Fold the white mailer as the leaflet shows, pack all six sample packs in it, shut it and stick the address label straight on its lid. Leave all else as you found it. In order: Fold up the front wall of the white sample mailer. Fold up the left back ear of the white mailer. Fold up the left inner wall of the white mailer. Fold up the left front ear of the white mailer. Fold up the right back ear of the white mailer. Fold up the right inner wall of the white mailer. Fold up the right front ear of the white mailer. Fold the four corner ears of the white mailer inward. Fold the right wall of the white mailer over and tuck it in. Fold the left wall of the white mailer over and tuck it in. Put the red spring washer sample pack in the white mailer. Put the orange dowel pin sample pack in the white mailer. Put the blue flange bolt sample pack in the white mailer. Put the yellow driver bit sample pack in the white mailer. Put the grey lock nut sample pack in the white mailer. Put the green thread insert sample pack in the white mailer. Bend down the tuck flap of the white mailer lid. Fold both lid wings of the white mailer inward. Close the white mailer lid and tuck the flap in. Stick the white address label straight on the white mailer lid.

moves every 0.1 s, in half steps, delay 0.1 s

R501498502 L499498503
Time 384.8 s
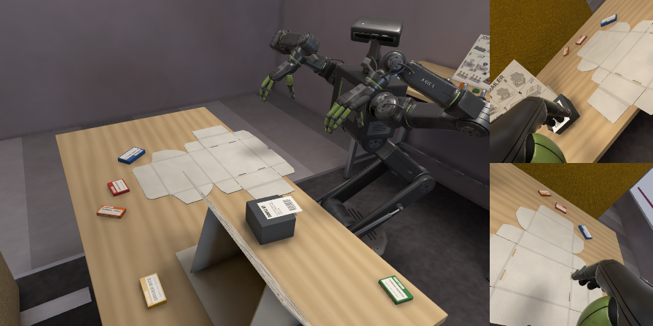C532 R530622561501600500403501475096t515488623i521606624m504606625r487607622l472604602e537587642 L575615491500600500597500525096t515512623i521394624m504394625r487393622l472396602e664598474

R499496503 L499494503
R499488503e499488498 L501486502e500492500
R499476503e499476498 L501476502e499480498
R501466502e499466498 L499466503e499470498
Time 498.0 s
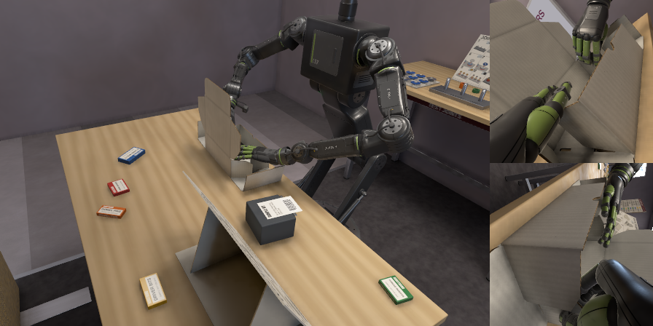C532 R469670568439572468546499411000t516539624i524551626m504552624r488552621l472550610e501614676 L506676520454588515577548458030t557396574i527357597m504346602r485369610l465388596e609613474

hold
hold
L502514504496502506500
L502522505494504511500
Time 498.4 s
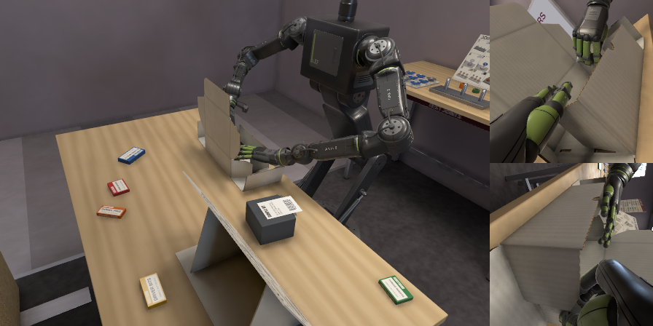C532 R469670568439572468546499411000t516539624i524551626m504552624r488552621l472550610e501614676 L506676520453587515577548458030t556396574i527357597m504346602r485369610l465388596e610614475

L502524505498508510500
L502524505503512507500
hold
hold
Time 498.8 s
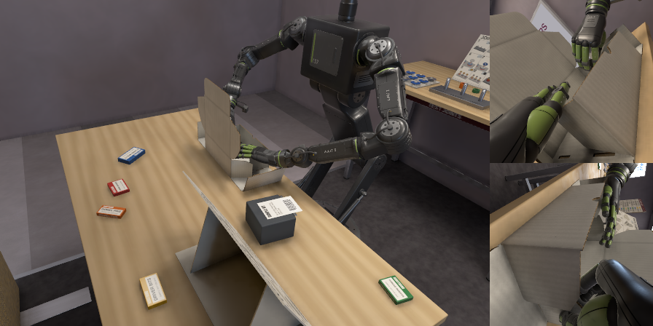C532 R469670568439572468546499411000t516539624i524551625m504552624r488553621l472550610e501614676 L505676521449584520571554455028t553395573i527357597m504346602r485369610l465388596e608614475

R500504500
Ri496484492m500494497
Lr499493494l498496497
Lr498488490l496493493
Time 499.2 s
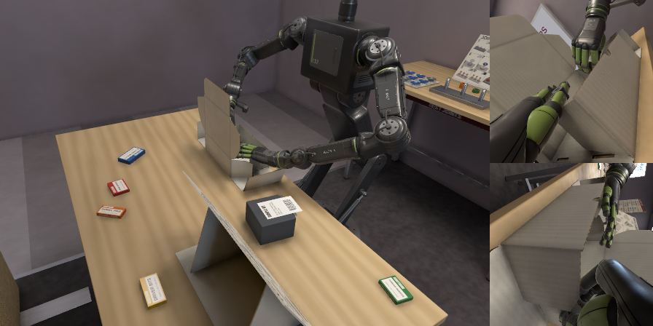C532 R469670568439572468546499411000t515539624i520551625m504552624r488553621l472550610e501614675 L505676522450584521571554455028t553394572i527357597m504346602r484367608l464386595e608614475

Rt509523490i500487494 Lr498490491
Lr499493493l498496496
Ll499496496
Rt508522490i498485493 Ll499496495
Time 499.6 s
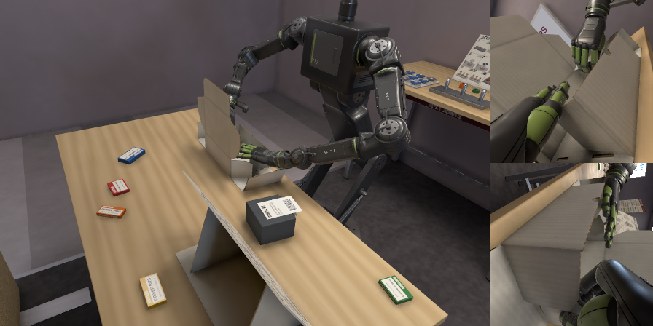C532 R469670568439572468546499411000t516539624i522552625m504552624r488553621l472550610e501614675 L505676522450584521571554455028t553394573i527357597m504346602r483356598l461381590e608614475

Ll499496495
Ll499496495
Ri500486494m501493496
hold
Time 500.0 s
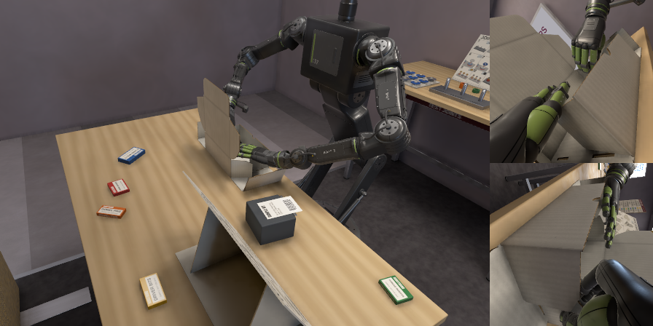C532 R469670568439572468546499411000t515540624i519552625m504552624r488553621l472550610e501614675 L505676522450584521571554455028t553394573i527357597m504346602r482355597l460377585e608614475

hold
L510524502501502493500
Rt507521491 L513528505506502484500
L513528505507500481500
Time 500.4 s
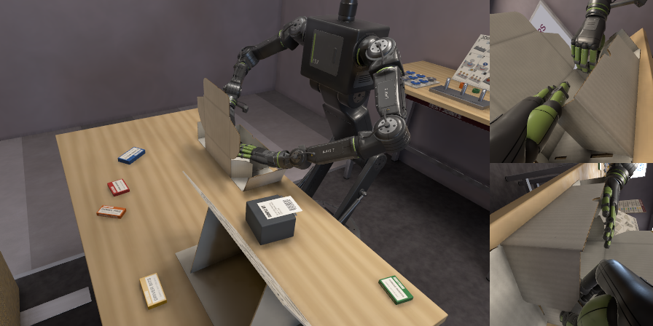C532 R469670568439572468546499411000t516540624i519552625m504552624r488553621l472550610e501614675 L505677522454585524573552456028t553394573i527357597m504346602r482355597l460376584e606612474

L514528502506500484500
L512528503503500488500
L512528501501500488500l500499499
Ll499497495
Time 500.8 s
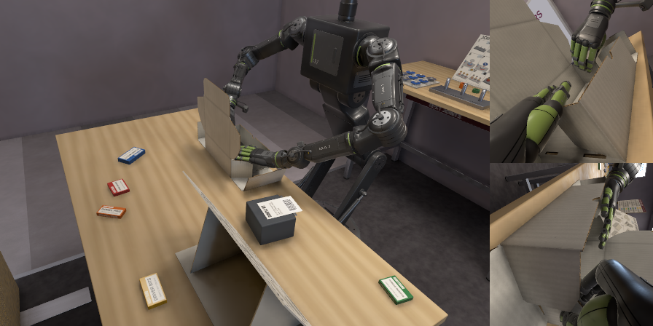C532 R469671568439572468546499411000t515540624i519552625m504552624r488553621l472550610e501614675 L507678523465589530579545459029t555395572i527357597m504346602r482355597l460375583e600605472

Ll499497495
Ll499497495
Ll499497495
L509526500497500499500l499497495
L509526500498500496500l499497495
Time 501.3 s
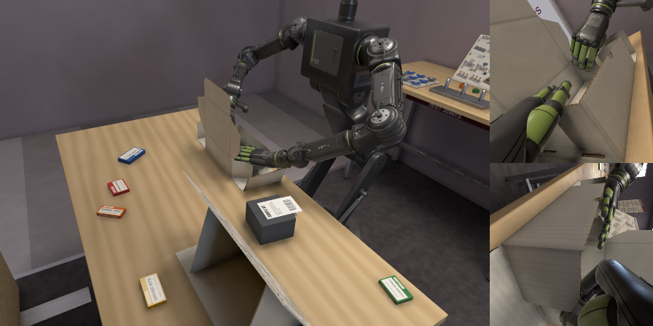C532 R469671568439572468546499411000t515540624i519552625m504552624r488553621l472550610e501614675 L507679523466589530580544459029t556395572i527357597m504346602r482355597l459372579e599605472

L511528499499500494500
L512530501501500493500
Rt506521491m501492496 L512532501501500493500
L511532499499500494500l502508512
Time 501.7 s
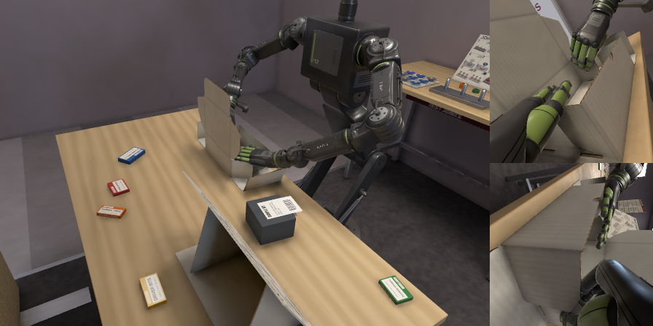C532 R469671568439572468546500411000t515540624i519552625m504552624r488553621l472550610e501614675 L508679524470590532582542460029t556395572i527357597m504346602r482355597l459369574e597603471

hold
Ll502509512
Ll501509510
L508528499495500502500l501507507
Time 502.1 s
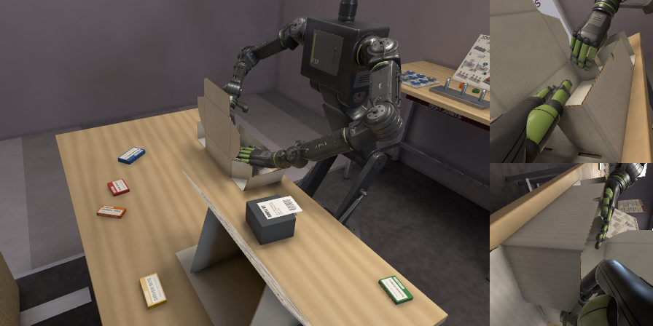C532 R469671568439572468546499411000t515540624i519552625m505552624r488553621l472550610e501614675 L508679524472590534583541461029t558396571i527357597m504346602r482355597l461379587e596602471

L505526496488500512500l499501500
L501522493479500521500l499496495
L499520489474498525500l499494493
L502520490475498522500
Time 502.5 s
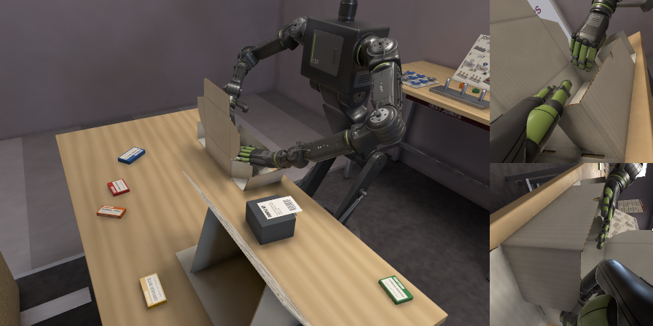C532 R469670568439572468546499411000t515540624i519552625m505552624r488553621l472550610e501614675 L507678523463589527578546458029t557395572i527357597m504346602r482355597l460381589e602608473

Ll500498498
Ll500499499
R500500500500500500500 L500500500500500500500
hold
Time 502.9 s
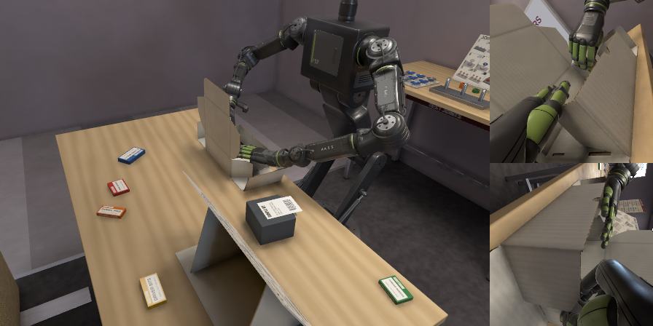C532 R469670568439572468546499411000t515540624i519552625m505552624r488553621l472550610e501614675 L506677522457588522576548456028t555395572i527357597m504346602r482355597l460378585e604609473

L498502501
hold
Rt505520491m500492495r500499500
hold
